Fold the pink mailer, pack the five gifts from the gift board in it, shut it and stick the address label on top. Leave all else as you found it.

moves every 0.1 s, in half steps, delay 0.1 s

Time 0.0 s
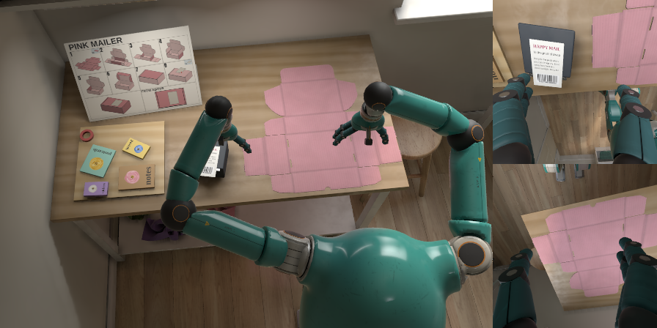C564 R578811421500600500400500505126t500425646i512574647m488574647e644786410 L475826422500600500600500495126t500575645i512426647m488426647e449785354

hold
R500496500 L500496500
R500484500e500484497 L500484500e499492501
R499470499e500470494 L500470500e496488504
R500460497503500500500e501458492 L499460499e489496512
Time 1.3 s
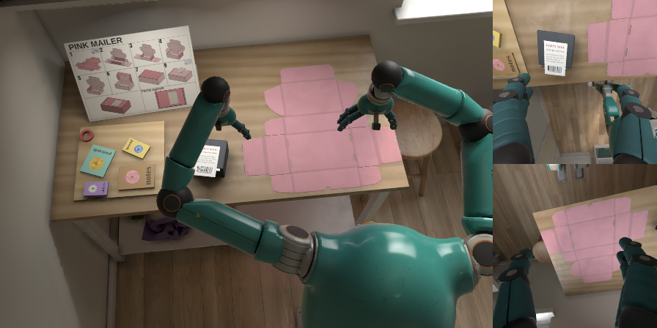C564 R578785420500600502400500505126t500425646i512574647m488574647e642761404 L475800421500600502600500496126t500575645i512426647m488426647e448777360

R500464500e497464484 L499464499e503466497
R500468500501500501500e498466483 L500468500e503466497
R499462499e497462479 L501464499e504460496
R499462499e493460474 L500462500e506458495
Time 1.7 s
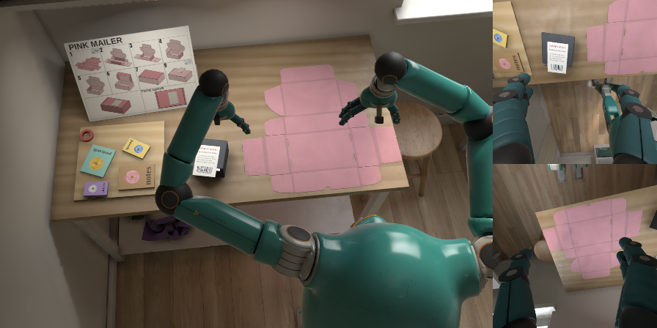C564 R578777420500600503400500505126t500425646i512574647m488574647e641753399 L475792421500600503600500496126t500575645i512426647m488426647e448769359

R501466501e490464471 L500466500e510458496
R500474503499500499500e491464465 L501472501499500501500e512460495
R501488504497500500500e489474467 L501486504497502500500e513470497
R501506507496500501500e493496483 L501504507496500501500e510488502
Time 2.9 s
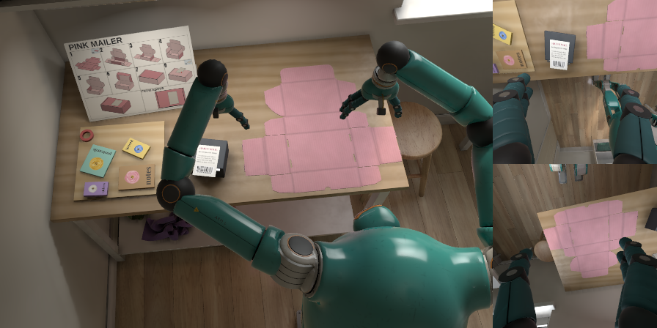C564 R575773420499600499400499503126t500425646i512574647m488574647e636747390 L472788418500600499600500498126t500575645i512426647m488426647e449761353

R492490485501500499500 L494494487 B458515539
B457516539
R500500497 B464513532
B479508520
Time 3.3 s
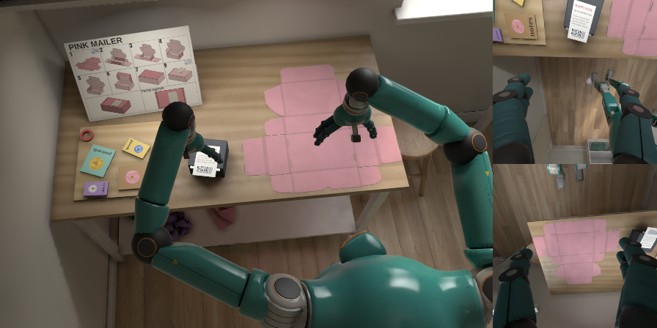C564 R555772397500600500400500492126t500425646i512574647m488574647e619746378 L452787385500600500600500509126t500575645i512426647m488426647e438761320

hold
hold
R502500509
hold
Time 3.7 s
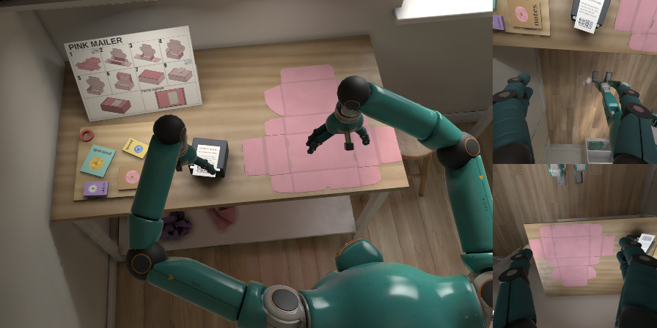C564 R554773398500600499400500491126t500425646i512574647m488574647e618747377 L452788384500600499600500510126t500575645i512426647m488426647e437761317

hold
hold
hold
hold
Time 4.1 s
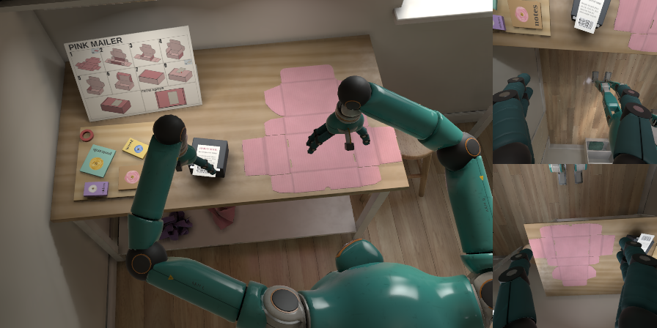C564 R554772397500600500400500490126t500425646i512574647m488574647e618746377 L451787383500600500599500510126t500575645i512426647m488426647e437761317

hold
hold
R500500500 L500500500
R500504506501504501500
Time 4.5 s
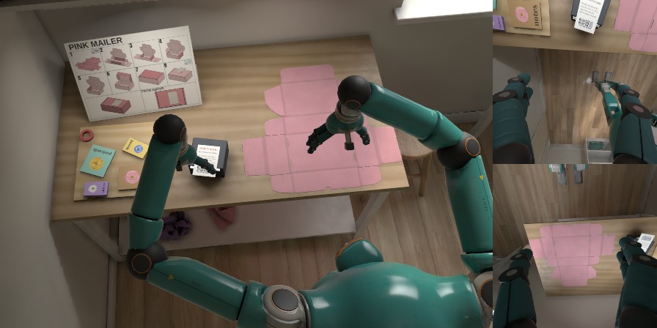C564 R554772397500600500400500490126t500425646i512574647m488574647e618746377 L451787383500600500599500510126t500575645i512426647m488426647e437761317

R498510513501512504500
R496516520502520506500e502518506
R493522528505528509500e504528507
R489528536505538512500e505534509
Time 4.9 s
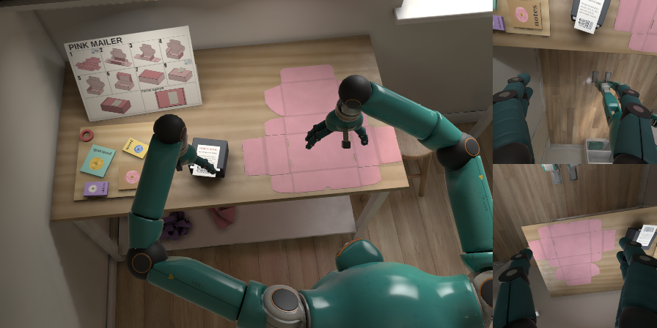C564 R553776402495600502400495505126t500425646i512574647m488574647e619750378 L451787383500600500599500510126t500575645i512426647m488426647e437761317

R490534546506546516500e509540510
R491542553506554519500e512550511
R494544559506560522500e514554509
R497548566503566524500e517560507
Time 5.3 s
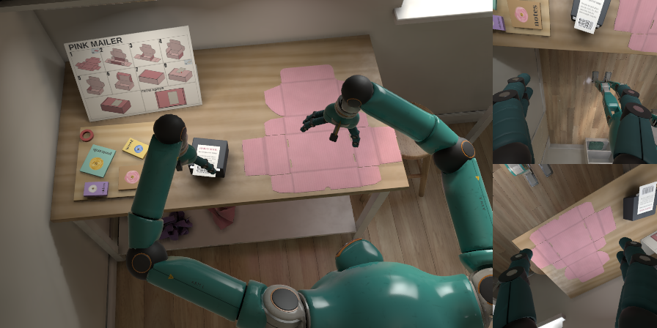C564 R550785413484598510412481543126t500425646i512574647m488574647e621760381 L451787383500600500599500510126t500575645i512426647m488426647e437761317

R503554572503570527500e518564505
R507558577504576529500e518570503
R514560579504580531500e521574500
R524562581501584534500e523578496
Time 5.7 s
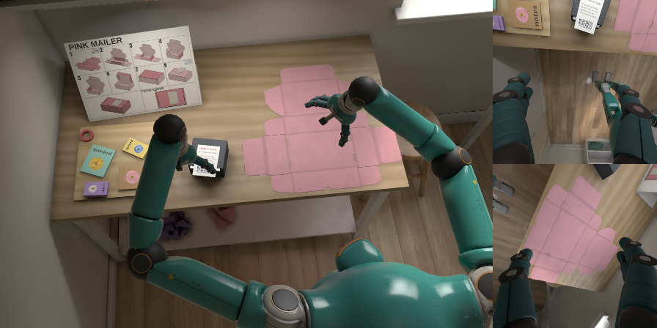C564 R552797430473593524455466582126t500425646i512574647m488574647e625775381 L451787383500600500599500510126t500575645i512426647m488426647e437761317

R533564583499586535500e523578493
R542566580499584535500e523578487
R551568575501582537500e525578483
R560566570502580536500e524574479
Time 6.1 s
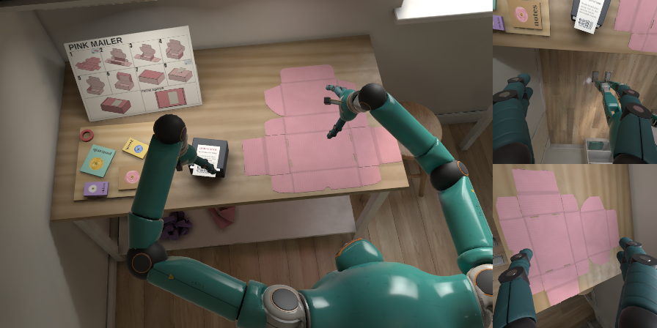C564 R560811448470586542523464590126t500425646i512574647m488574647e629792379 L451787383500600500599500510126t500575645i512426647m488426647e437761317

R567570563502578536500e523574474
R569568557504574534500
R572564548505570533500
R576562540504564531500
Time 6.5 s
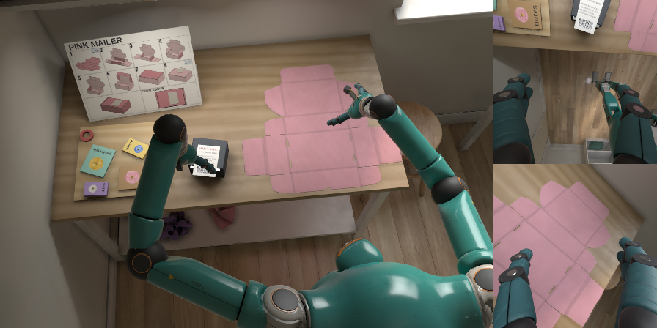C564 R576826462477578559575476561126t500425646i512574647m488574647e634807373 L451787383500600500599500510126t500575645i512426647m488426647e437761317

R573556531504556529500
R567550524506550524500
R561546518507544520500
R552538513506536516500
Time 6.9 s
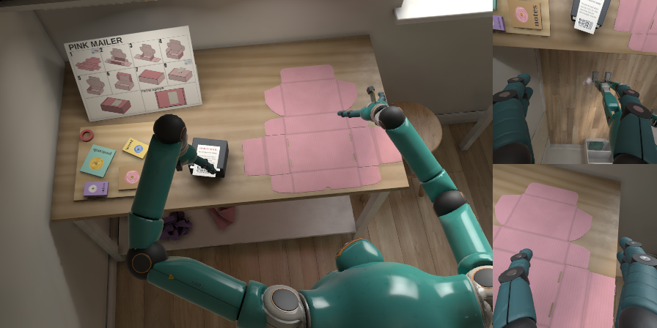C564 R591837468487572568596492527126t500425646i512574647m488574647e638817367 L451787383500600500599500510126t500575645i512426647m488426647e437761317

R545532508505528514500
R532524503504520510500
R521514503502514506500
R510506502503506503500
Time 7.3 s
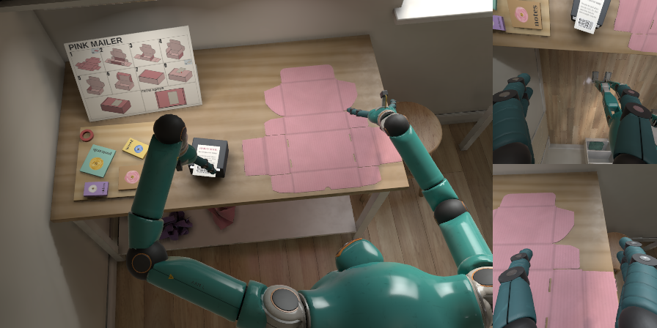C564 R599842469493569572599500510126t500425646i512574647m488574647e639821364 L451787383500600500599500510126t500575645i512426647m488426647e437761317

hold
hold
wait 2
L501502501
L505504506501500499500
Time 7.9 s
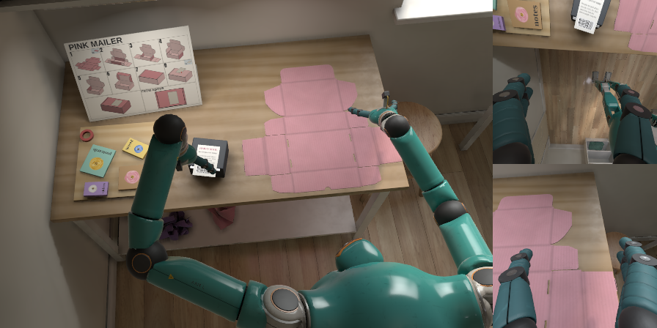C564 R599843469493569572600500510126t500425646i512574647m488574647e639822364 L452787383500600500599500510126t500575645i512426647m488426647e438761317

L511506512504498496500
L517510519506498492500
L524514527508496491500
L528516534511494488500
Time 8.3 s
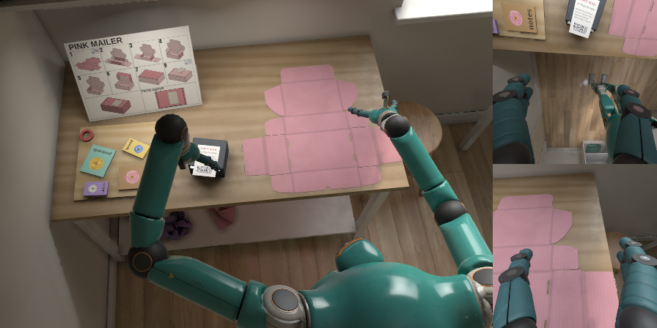C564 R599843469493569572600500510126t500425646i512574647m488574647e639822364 L455790387505600504599494512126t500575645i512426647m488426647e438763319

L536518540514494485500
L543520545514494482500e503514513
L549522550514492480500e505516514
L556522554516488475500e506522516
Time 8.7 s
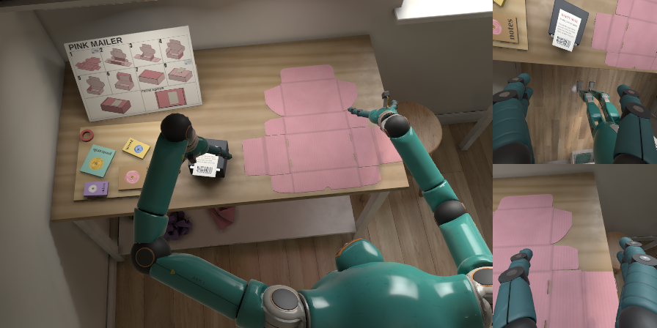C564 R599843469493569572600500510126t500425646i512574647m488574647e639822364 L465794398517597514597480516126t500575645i512426647m488426647e439766322

L562520558517486471500e506526516
L570520561516486467500e507530517
L574518562516484464500e509534519
L578512564517482458500e510536518
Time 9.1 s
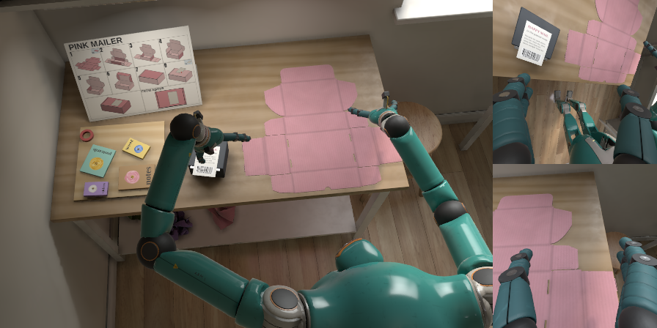C564 R599843469493569572600500510126t500425646i512574647m488574647e639822364 L480798411538588529587456522126t500575645i512426647m488426647e441773327

L578506564517480456500e512538516
L578502564514476453500e513540518
L578496564510474448500e516544518
L578492564509474444500e519548518
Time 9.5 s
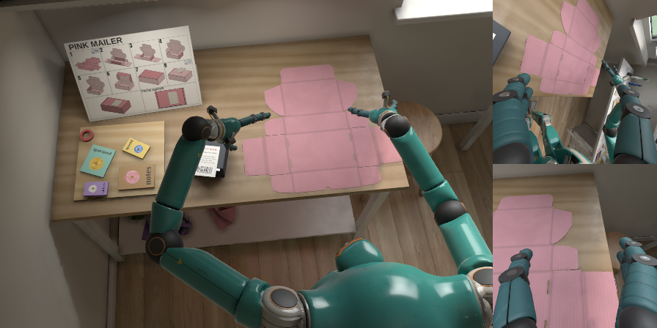C564 R599843469493569572600500510126t500425646i512574647m488574647e639822364 L501798428562563547556423531126t500575645i512426647m488426647e444782331

L571484562508472440500e519548515
L564482560504470435500e520552514
L552480558503470434500e523554511
L542478556500468431500e525556510
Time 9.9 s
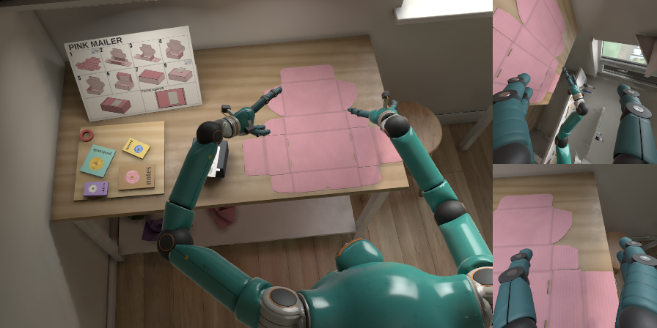C564 R599843469493569572600500510126t500425646i512574647m488574647e639822364 L513793440572534561513407535126t500575645i512426647m488426647e449792335

L529478554497466428500e529558509
L514484552496466426500e531558507
L500484548495466422500e534556505
L486498545492466422500e535558504
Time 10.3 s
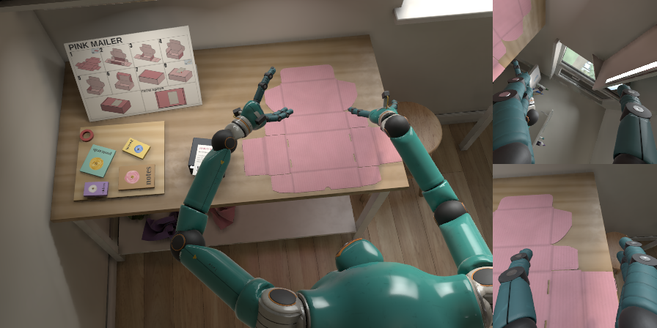C564 R599843469493568573600500510126t500425646i512574647m488574647e639822364 L516788452563497578453419535126t500575645i512426647m488426647e456804337

L474506540492464422500e537558499
L463518533489464419500e538558498
L453526526487464416500e540554497
L446536521484466404500e544548498
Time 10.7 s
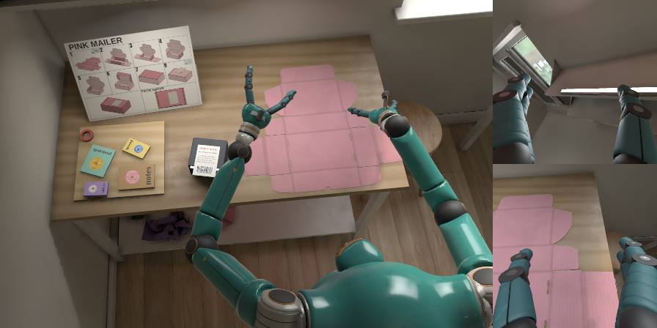C564 R599843469493569572600500510126t500425646i512574647m488574647e639822364 L508791460530475592408467521126t500575645i512426647m488426647e464817336

L442538519481474388500e542538503
L452532518479486377500e536524508
L468524518480496378500e528510513
L482512519486502384500e520498517
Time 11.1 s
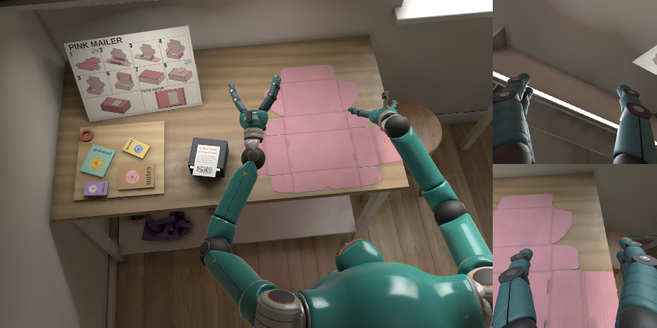C564 R599843469493569572600500510126t500425646i512574647m488574647e639822364 L497799464496480598416553508126t500575645i512426647m488426647e472822338

L490512519488504387500e516494518
L497514518489506392500e516494518
L502516514489504395500e515494516
L505522512486500397500e516494515
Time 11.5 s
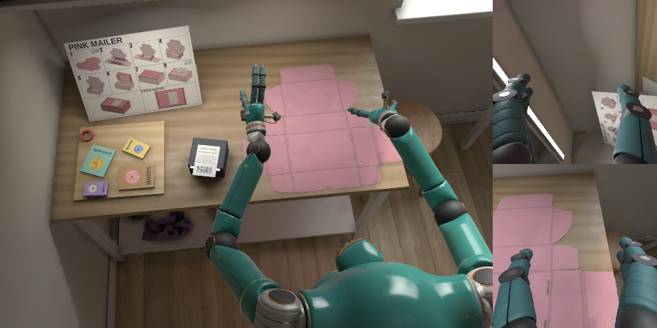C564 R599843469493569573600500510126t500425646i512574647m488574647e639822364 L495802468489495599485599503126t500575645i512426647m488426647e476821342

L505534512484494404500e519496515
L508540509483490408500e520496517
L510550505480486414500e520498514
L510556499479482422500e522500513
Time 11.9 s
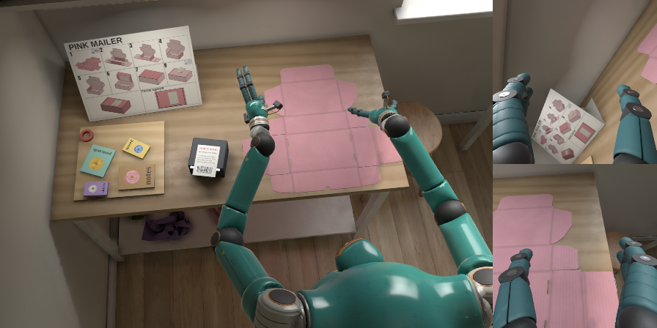C564 R599843469493569572600500510126t500425646i512574647m488574647e639822364 L497813470486521597559580491126t500575645i512426647m488426647e480821345

L514560495477480426500e523502511
L517562493477478435500e523502511
L519562488475478442500e523502511
L519558486475478447500e521502508
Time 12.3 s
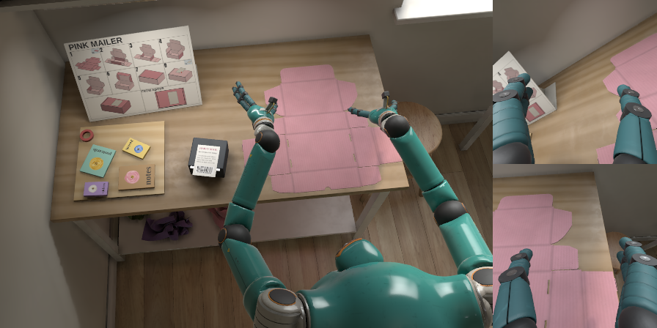C564 R599843469493569572600500510126t500425646i512574647m488574647e639822364 L501826468486542590589546493126t500575645i512426647m488426647e485821347

L522552483477480453500e519500507
L522548483480480459500e518500505
L522540483481482466500e517500507
L519538483480486472500e515502505
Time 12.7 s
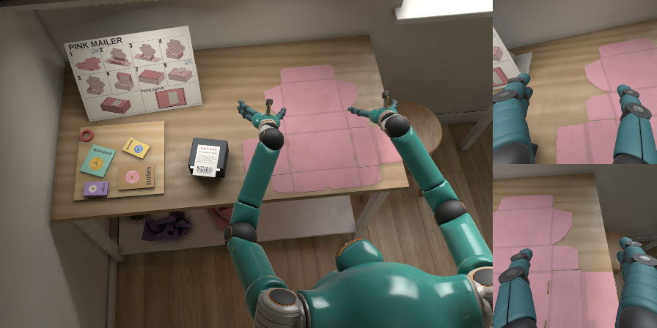C564 R599843469493569572600500510126t500425646i512574647m488574647e639822364 L506837464489559580599515502126t500575645i512426647m488426647e489822348

L516528485486488478500e511500503
L513520488490490482500e508498503
L510514491492494488500e507500502
L506510495493496493500e504500502
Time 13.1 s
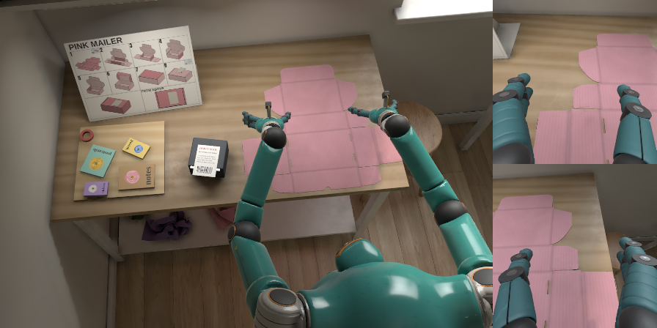C564 R599843469493569572600500510126t500425646i512574647m488574647e639822364 L509842461493567573600501509126t500575645i512426647m488426647e491822349

L503504497
hold
hold
hold
R500502497t500502500i500499500m500499500 L500502500t500498500i500502500m500502500
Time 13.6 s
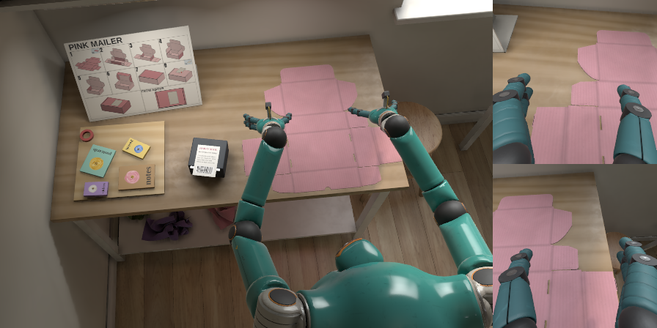C564 R599843469493568573600500510126t500425646i512574647m488574647e639822364 L509843460493569572600500510126t500575645i512426647m488426647e491822349

Rt500504501i500497501m500497501 L500504500t500496501i500503501m500503501
R500506497t500516505i500488504m500488504 L500506500t500484505i500512504m500512504
R500508500t500506500i500493500m500493500 L501508501t500494500i500506500m500506500
R500510500t500505500i500499500m500499500 L501508501t500495500i500501500m500501500
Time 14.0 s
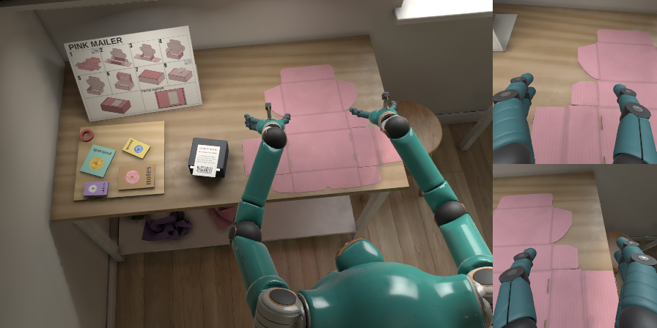C564 R599844469493569572600500510112t500436648i512565649m488565649e639822363 L509844460493569572600500510112t500564648i512435649m488435649e492822349

R500508500t500505501i500496501m500497501 L500506500t500495501i500504501m500504501
R499508499t500500498i500498498m500498498 L499508501t500500498i500502498m500502498
R497508500t500506498i500493498m500492498 L500508500t500494498i500508498m500508498
R499508501t500506498i500494498m500494498 L500508500t500494497i500506498m500506498
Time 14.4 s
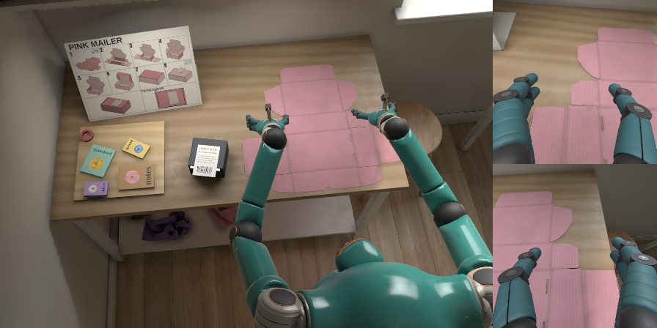C564 R599846468493569572600500510106t500438647i512562648m488562648e639823363 L509846461493569572600500509106t500562647i512438647m488438647e492823348

R500508503t500508499i500491499m500491499 L500508500t500492499i500509499m500509499
R500508500t500506500i500491500m500496500 L500508500t500494500i500504500m500504500
R500508500t500505500i500493500m500493500 L500508500t500494500i500508500m500508500
R500506500t500505500i500495500 L497508500t500494500i500505500m500505500
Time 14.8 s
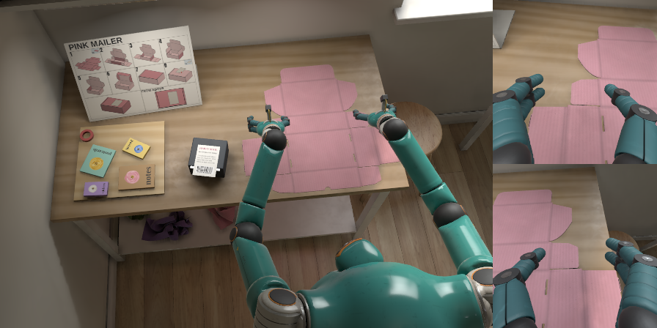C564 R599847469493569572600500510089t500447646i512552647m488554647e639823362 L509847461493569572600500510090t500553646i512446647m488446647e492823348

R500508500t500506500i500492500m500492500 L499508501t500494500i500508500m500508500
R500508500t500507500i500495500m500490500 L499508501t500494500i500505500m500505500
R500508500t500507500i500492500m500492500 L500508500t500494500i500508500m500508500
R497508500t500507500i500495500 L500508500t500494500i500505500m500505500
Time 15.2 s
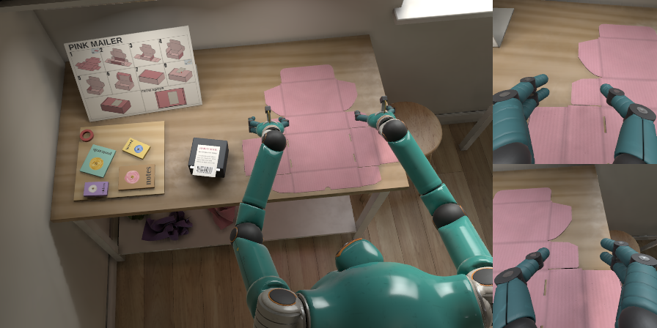C564 R599849469493569573600500510073t500454646i512545647m488544647e638824362 L509849461493569572600500509075t500546646i512454647m488454647e492824348

R497510500t500506499i500492500m500492500 L500508500t500493500i500508500m500508500
R500510500t500506499i500495500m500495500 L499508501t500494500i500505500m500505500
R500510500t500510500i500492500m500492500 L500510500t500491500i500508500m500508500
R500510500499502499500t500504500i500497500m500497500 L500510500t500497500i500503500m500503500
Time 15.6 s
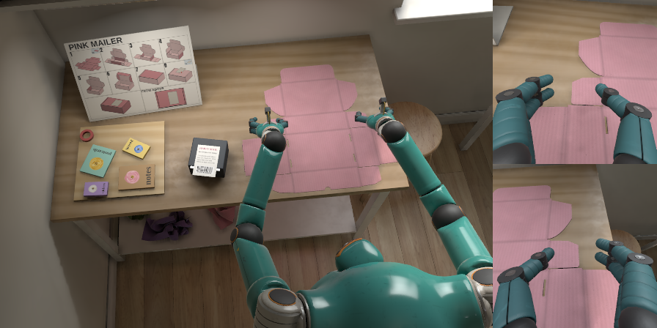C564 R599851469493569572600500510058t500462645i512538647m488538647e638824362 L509851461493569572600500509060t500538646i512461647m488461647e493824347

R500510500t500513498i500489499m500489499 L500510500t500488498i500510499m500510499
R500510500500500500500t500505500i500495500m500495500 L500512500t500495500i500506500m500506500
R500512500t500508500i500492500m500492500 L500512500t500492500i500512500m500512500
R500516500t500503501 L500514500i500510500m500510500
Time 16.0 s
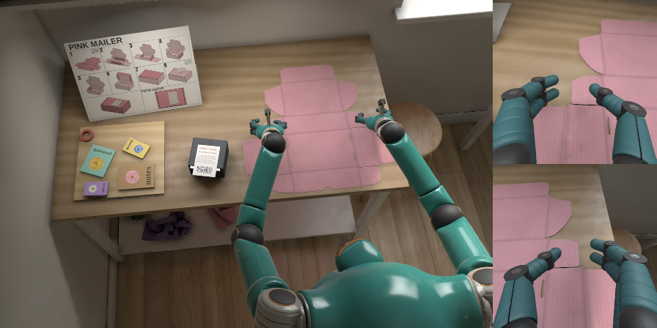C564 R599854469494569572600500509042t500471645i512530647m488530647e637825361 L509853461493569572600500510043t500530645i512470646m488470646e493825347

R499520501t500504500i500492500m500492500 L500520500t500495500i500507500m500507500
R500536500t500505500i500495500m500495500 L500538500t500495500i500505500m500505500
R500550500t500505500i500495500m500495500 L501550501t500495500i500504500m500504500
R501544501t500502500i500498500 L500542500i500502500m500502500
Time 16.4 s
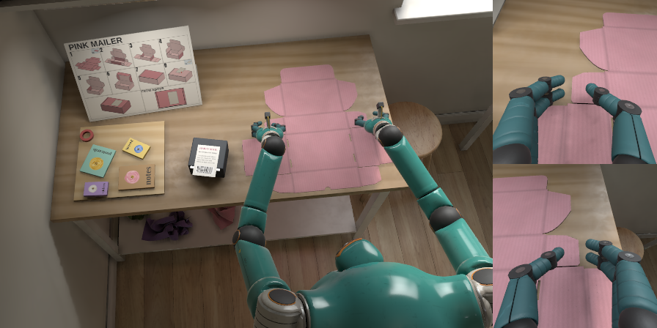C564 R599861469494569572600500509029t500477645i512523647m488523647e636827360 L509861461493569572600500509028t500524645i512478646m488478646e495826346

R500524500t500511497i500491498m500491498 L499524499t500491497i500507498m500507498
R500508500t500503499i500498499m500498499 Lt500499500i500501500m500501500
Rt500509497i500493498m500493498 Lt500496499i500504499m500504499
Rt500496502i500502501m500502501 Lt500503501i500498501m500498501
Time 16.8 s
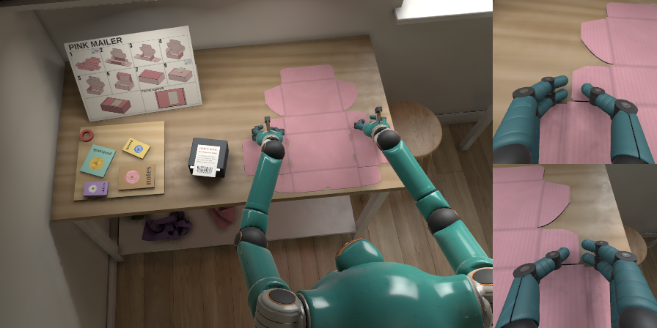C564 R599864469494569572600499509017t500483644i512518645m488518645e635827359 L509864461493569573600500510020t500519644i512482646m488482646e495827346

Rm500503502 Lt500502501
hold
Rm500504502
Rm500504501 L501504501
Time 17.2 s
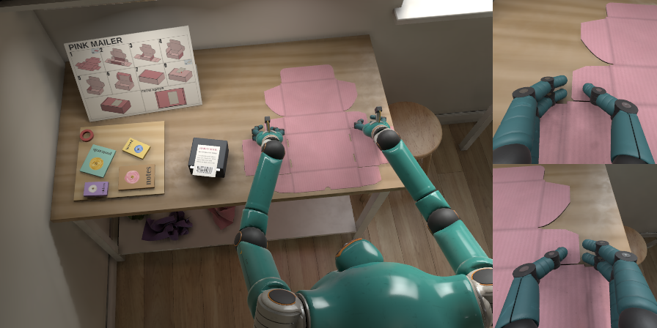C564 R599864469494569572600500509022t500480646i512520646m488518646e635827359 L509864461493569572600500510023t500521645i512480646m488481646e495827346

Rt500499500m500504501
Rm500504501
L500504500
Rm500504501
hold
R499502499 L503504497m500499501
R495500491m500504501 L510504491
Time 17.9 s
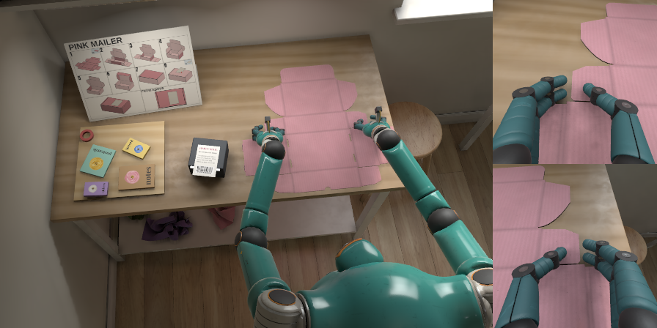C564 R599864469494569572600499509024t500479646i512520646m488520647e635827359 L509864461493568573600500509024t500521645i512480646m488480646e496827345

R494500478496500501500e512508492 L514504477496500498500e491512487
R498500462492500499500e519514486 L511506458490500498500
R503500444486500499500e521520479 L505506442485500498500m500501500
R506502428480500499500m500500501e524524473 L504508427480498499500m500501500
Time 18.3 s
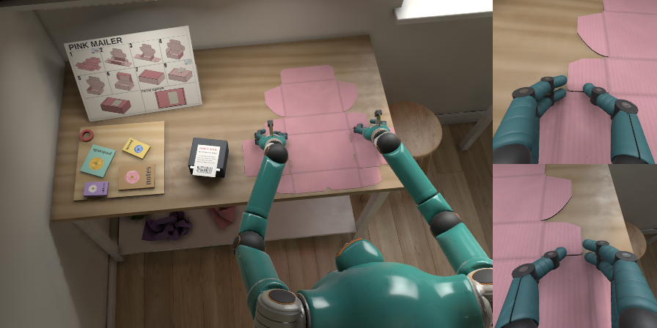C564 R598864461494573568600500509025t500479646i512520646m488523647e639830356 L512864453494572569600500509024t500521645i512480646m488480647e493830342

R508502421480500499500m500499500e524524473 L506508420479498497500
R506502420480500499500e523522472 L508508415479500497500
R505502424483500499500m500498499 L506508420482500497500
R505502434 L506508431
